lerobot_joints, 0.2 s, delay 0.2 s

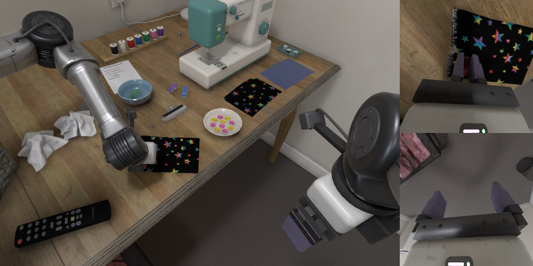R joints -34 133 30 102 122 -69 138, 507 -353 269, 5 3 -100, 95 -30 4, 94. L joints 89 17 -114 112 -119 94 146, 461 78 26, 37 37 -85, 71 -71 0, 14. Torso joints 290. Base. Camera 284 -330 590, 47 48 -74, 73 -69 2
{"right_j1.pos": -34.3, "right_j2.pos": 133.0, "right_j3.pos": 30.1, "right_j4.pos": 102.2, "right_j5.pos": 122.3, "right_j6.pos": -69.0, "right_j7.pos": 138.3, "right_grip.pos": 100, "left_j1.pos": 89.1, "left_j2.pos": 16.7, "left_j3.pos": -113.8, "left_j4.pos": 112.4, "left_j5.pos": -119.1, "left_j6.pos": 94.3, "left_j7.pos": 145.7, "left_grip.pos": 15, "t1.pos": 289.7, "forward.pos": 0.0, "left.pos": 0.0, "turn_left.pos": 0.0}

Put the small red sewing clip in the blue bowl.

{"right_j1.pos": -34.3, "right_j2.pos": 133.1, "right_j3.pos": 30.2, "right_j4.pos": 102.2, "right_j5.pos": 122.3, "right_j6.pos": -69.0, "right_j7.pos": 138.3, "right_grip.pos": 100, "left_j1.pos": 89.6, "left_j2.pos": 16.9, "left_j3.pos": -113.4, "left_j4.pos": 112.8, "left_j5.pos": -118.6, "left_j6.pos": 94.6, "left_j7.pos": 145.6, "left_grip.pos": 0, "t1.pos": 289.7, "forward.pos": 0.0, "left.pos": 0.2, "turn_left.pos": 0.0}
